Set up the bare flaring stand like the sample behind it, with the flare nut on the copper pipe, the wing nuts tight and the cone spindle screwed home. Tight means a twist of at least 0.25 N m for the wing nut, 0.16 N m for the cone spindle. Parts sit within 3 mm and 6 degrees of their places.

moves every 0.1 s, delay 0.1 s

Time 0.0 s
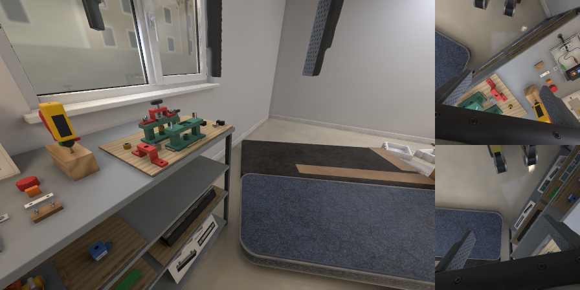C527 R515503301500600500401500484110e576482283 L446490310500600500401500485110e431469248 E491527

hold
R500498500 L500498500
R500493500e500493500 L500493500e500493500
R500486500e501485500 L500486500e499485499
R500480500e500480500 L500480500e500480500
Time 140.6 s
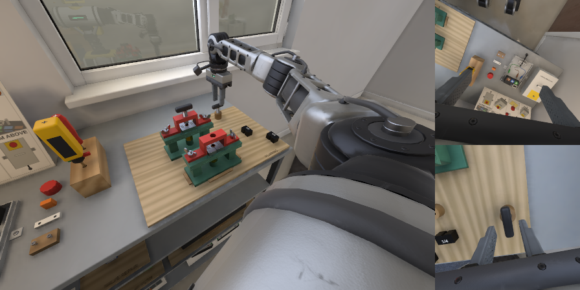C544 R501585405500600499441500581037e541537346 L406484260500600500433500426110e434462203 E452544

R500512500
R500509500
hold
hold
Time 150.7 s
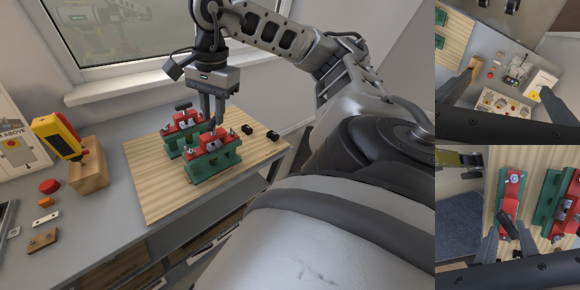C544 R497558333501600500413501550030e565526340 L406482260500600500433500426110e434463204 E452544

R500506499500552500500e502498499
R500503500501558500500
R501501500501558500500
R501500500500558500500
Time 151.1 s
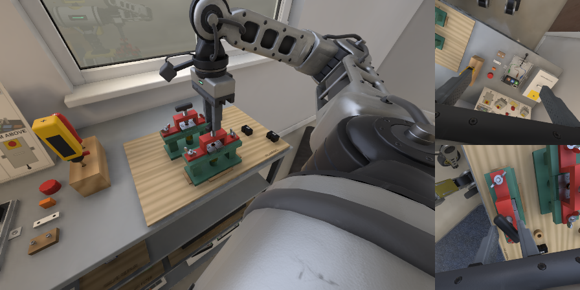C544 R497561332501600501459500591030e565527340 L406483260500600500433500426110e434463203 E452544

R500500500500558500500
R500500500501558500500
R500500500501558500500e501496499
R500500500501558500500
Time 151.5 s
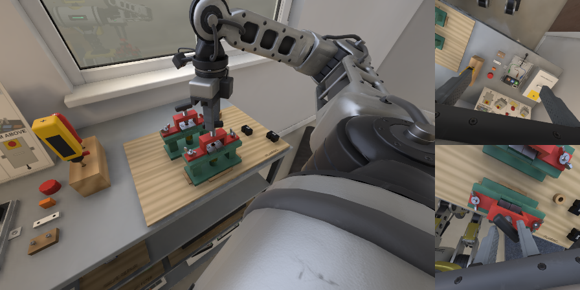C544 R497561332501600501554499584030e566526340 L406483260500600500433500426110e434463203 E452544

R500500500500559500500
R500500499500558500500
R500500499501558500500
R500500500501558500500
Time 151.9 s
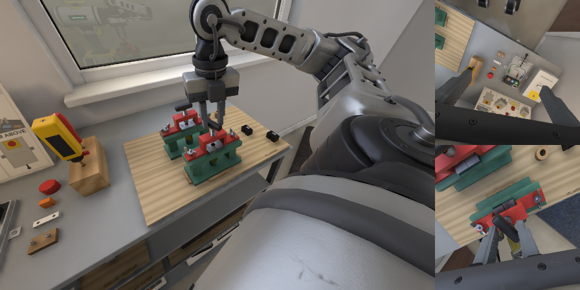C544 R497561332501600500599499511030e566526340 L406483260500600500433500426110e434463203 E452544

R500500500501558500500
R500499500501555500500
R500496500500518500500e500496499
R501492501499472500500
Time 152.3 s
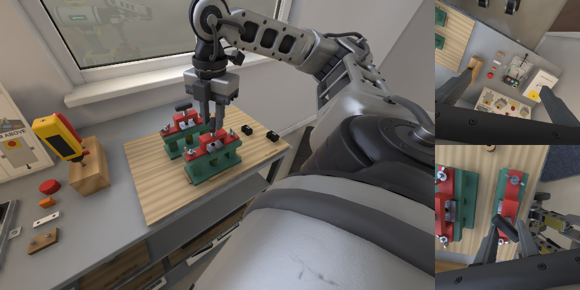C544 R497561332501600500578499437030e565525340 L406483260500600500433500426110e434463203 E452544

R501492501499447500500
R500495500499441500500
R499497500500442500500
R499499500500442500500
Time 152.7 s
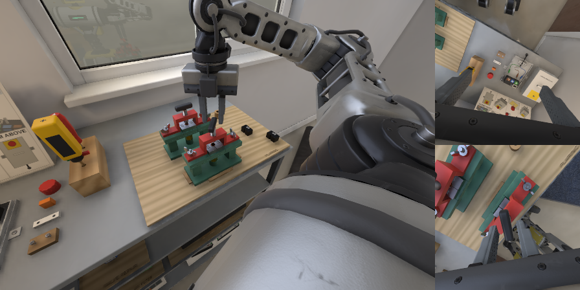C544 R497558333501600500600499509030e565526340 L406483260500600500433500426110e434463203 E452544

R500500500499441500500e500499499
R500501500499441500500
R500500500500442500500
R501500500500442500500
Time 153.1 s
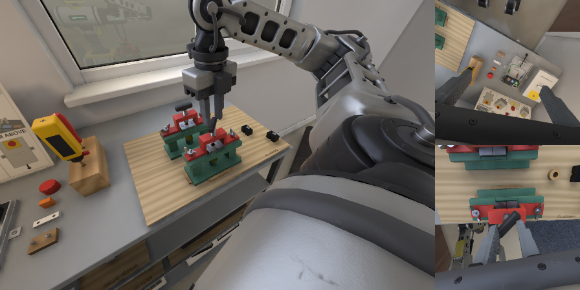C544 R497558333501600500555499583030e565526340 L406483260500600500433500426110e434463203 E452544

R500500500499441500500
R500500500499441500500
R500500500499442500500e500500500
R500500500500442500500
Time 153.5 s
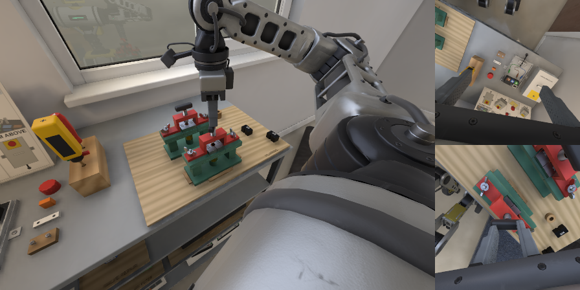C544 R497558333501600500469500595030e565527340 L406483260500600500433500426110e434462203 E452544

R500502499500442500500
R500505499499445499500
R499507500500481500500
R499508500500528500500
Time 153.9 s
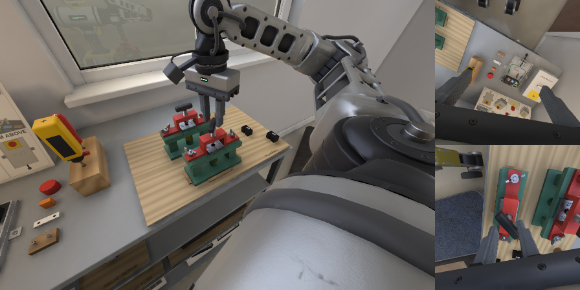C544 R497559333501600500411501545030e565528340 L406483260500600500433500426110e434462203 E452544

R500506500500553500500e503497498
R500502500501558500500
R500500500501559500500
R501500500501559500500
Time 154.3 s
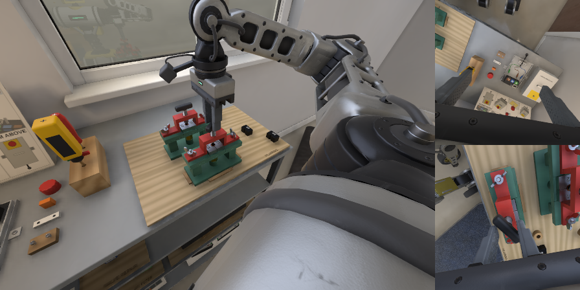C544 R497561333501600500467500594030e565527340 L406483260500600500433500426110e434463203 E452544

R501500500501559500500
R501500500501558500500
R500500500500558500500
R500500499500559501500e502498499
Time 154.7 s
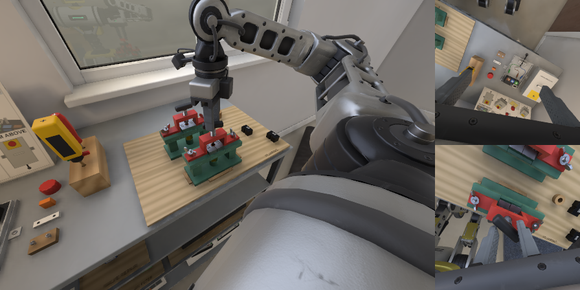C544 R497561333501600501553499585030e565527340 L406483260500600500433500426110e434463203 E452544

R500500499501559500500
R500500500501558500500
R500500500501558500500
R500500500501559500500
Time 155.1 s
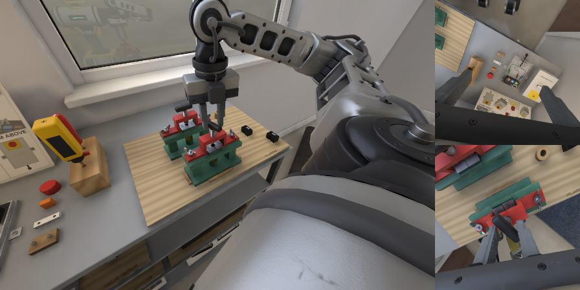C544 R497562332501600500597499523030e565527340 L406483260500600500433500426110e434462203 E452544

R500500500501559500500e501496499
R500500500500557500500
R500499500500539500500
R500499500500515500500
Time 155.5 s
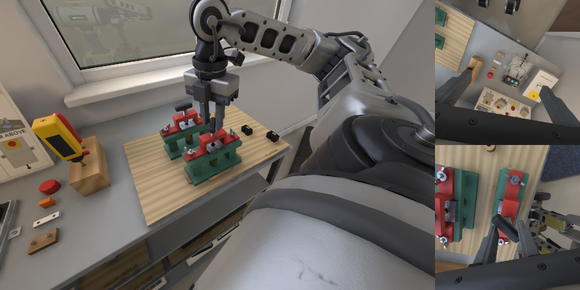C544 R497561332501600500575499433030e566526340 L406483260500600500433500426110e434463203 E452544

hold
hold
R500496500500475500500
R500492500500450500500
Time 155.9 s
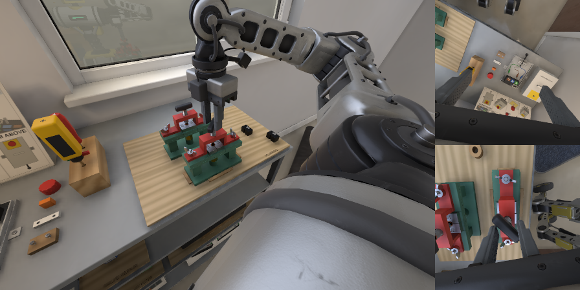C544 R497561332501600500574499433030e566526340 L406483260500600500433500426110e434463203 E452544

R500492500499442500500
R500495500499442500500
R500498500500442500500e499498500
R500500500500442500500
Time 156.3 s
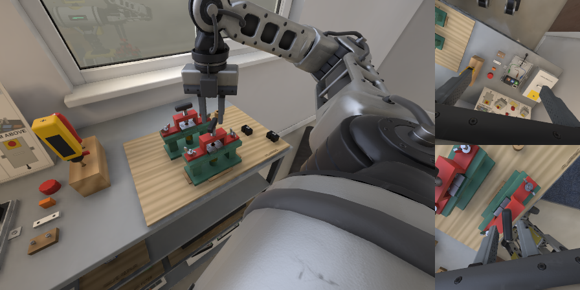C544 R497558332501600500599499514030e565526340 L406483260500600500433500426110e434462203 E452544

R500500500499441500500
R500500500499441499500
R500500500500442500500
R500500500500442500500
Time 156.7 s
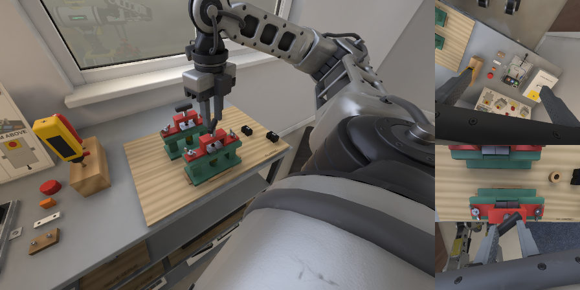C544 R497559333501600500551499586030e564527340 L406483260500600500433500426110e434462203 E452544

R500500500499441500500
R500500500499441500500e500499499
R500500500499442500500
R500500500499442500500
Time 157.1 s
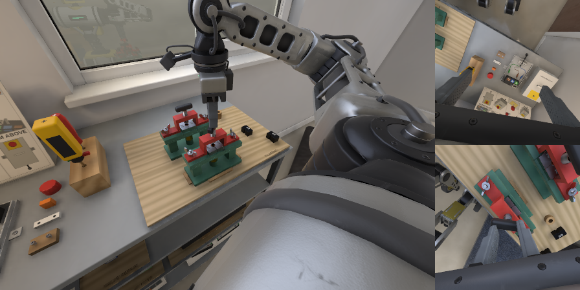C544 R497558333501600500465500594030e564527340 L406483260500600500433500426110e434463204 E452544

R500503500499441500500
R500506500500450500500
R501508500500491500500
R500508500500535500500e504498498
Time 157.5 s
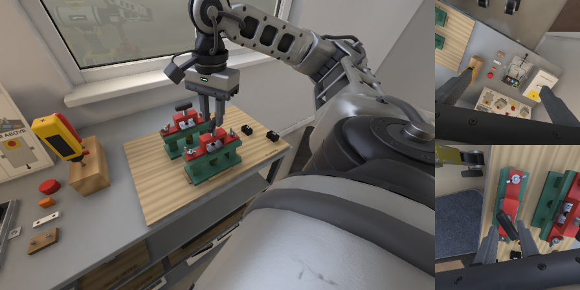C544 R497559333501600500411501547030e564528340 L406483260500600500433500426110e434463204 E452544

R500505500501555500500
R500501500501559500500
R501500500501559500500
R501500500501558500500
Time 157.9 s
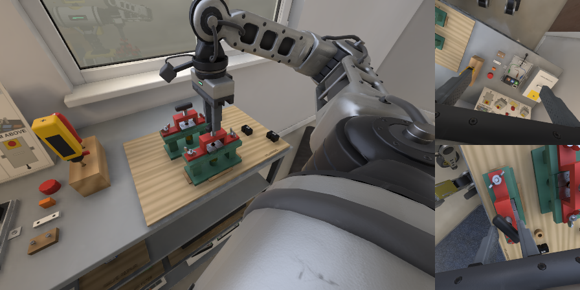C544 R497561333501600500472500596030e565527340 L406483260500600500433500426110e434463204 E452544

R501500499500558500500
R500500499500559500500
R500500500501559500500
R500500500501558500500e502496499
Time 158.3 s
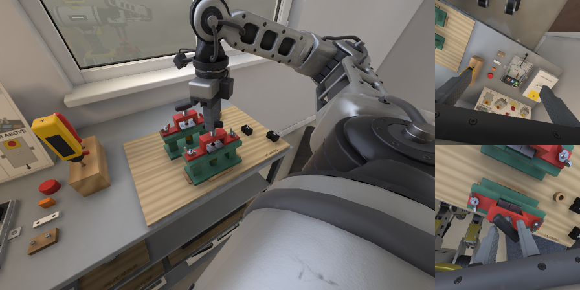C544 R497561333501600500557499582030e565528340 L406483260500600500433500426110e434463203 E452544

R500500499501558500500
R500500500501559500500
R500500500501559500500
R500500500501559500500
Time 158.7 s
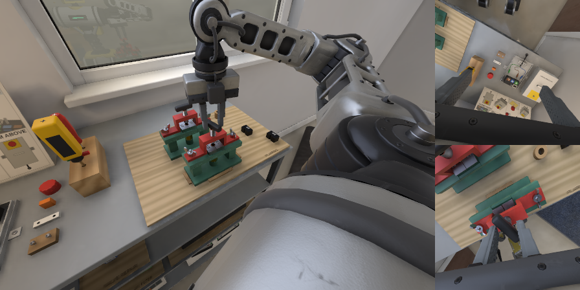C544 R497562332501600500598499518030e565527340 L406483260500600500433500426110e434463203 E452544

R500500500501558500500
R500499500500550500500
R500496500500509500500
R500492500500465500500e499496500
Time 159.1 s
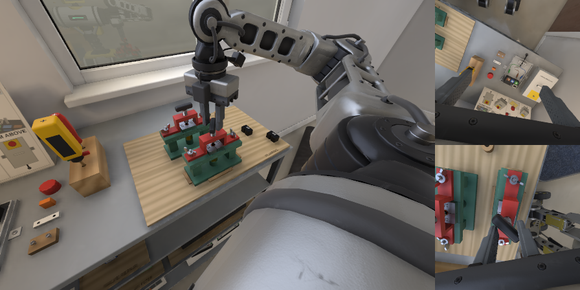C544 R497562332502600500579499439030e565527340 L406483260500600500433500426110e434463203 E452544

R500492500499445500500
R500495500499442500500
R500498500499442500500
R500499500499441500500
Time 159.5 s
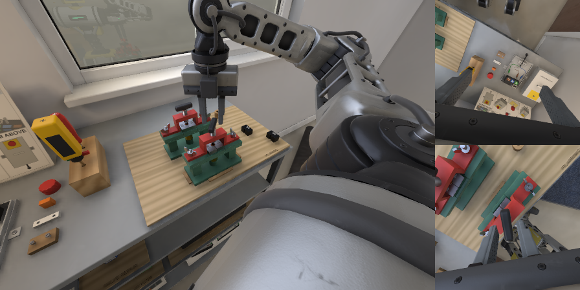C544 R497558332501600500599499513030e565526340 L406483260500600500433500426110e434463203 E452544

R500500500500441500500
R500500500500442500500e501500500
R500500500499442500500
R500499500499441500500
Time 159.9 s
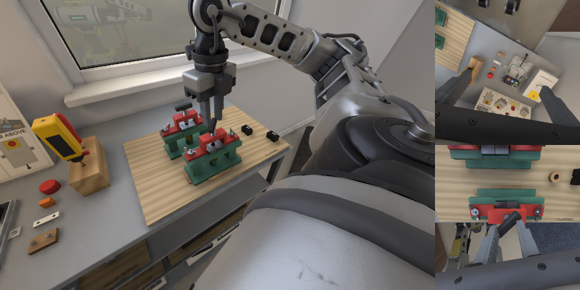C544 R497559332501600501561499579030e564527340 L406483260500600500433500426110e434463203 E452544

R500500500499441500500
R500500500499442500500
R500500500500442500500e500498499
R500500500500441500500
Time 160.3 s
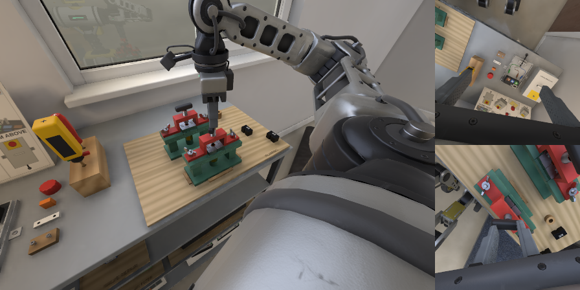C544 R497558333501600500465500594030e564527340 L406483260500600500433500426110e434463203 E452544

R500502500499441500500
R500506500499450500500
R500508500500492500500
R500508500501535500500
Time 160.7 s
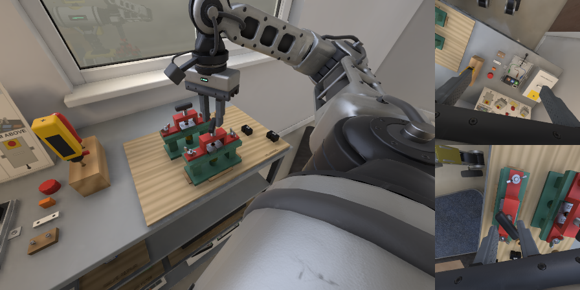C544 R497560333501600500411501546030e565528340 L406483260500600500433500426110e434463204 E452544

R500505500501555500500
R501502500500559500500
R501501500500559500500e502497499
R501501500500558500500
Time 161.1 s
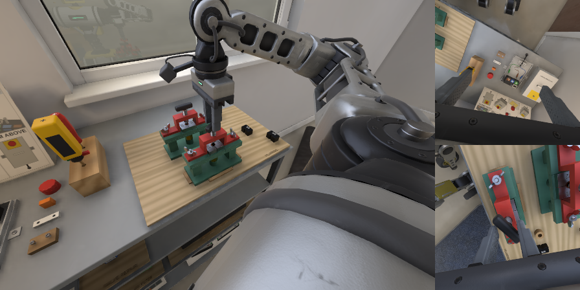C544 R497562333501600500472500596030e565528340 L406483260500600500433500426110e434462203 E452544

R501500500501558500500
R501500500501559500500
R500500500501559500500
R500499500500559500500
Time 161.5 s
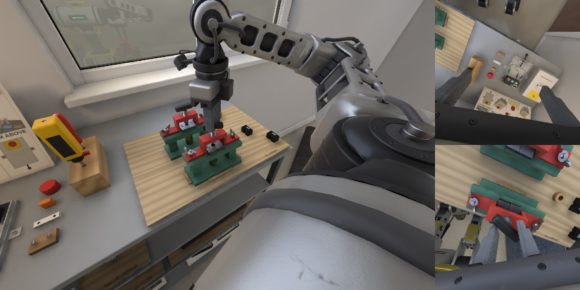C544 R498562333501600501557499582030e565528340 L406483260500600500433500426110e434462203 E452544

R500499500500558500500e501496499
R500499500501558500500
R500499500501559500500
R500500500501559500500
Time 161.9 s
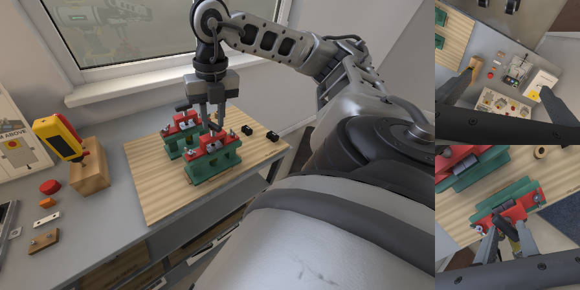C544 R497562332501600500598499518030e566527340 L406483260500600500433500426110e434462203 E452544

R500500500501559500500
R501500500501554500500
R501500500501533500500
R501500500500512500500
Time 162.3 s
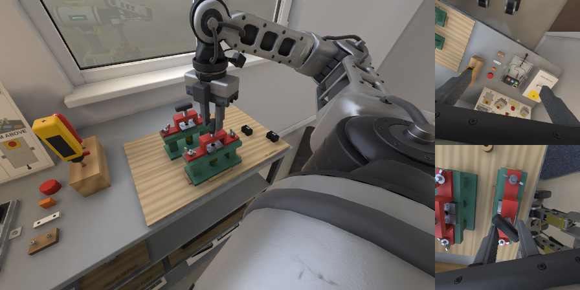C544 R497562332501600500577499437030e566527340 L406483260500600500433500426110e434463203 E452544

hold
hold
R500495500500475499500
R500491500500450499500e497496501
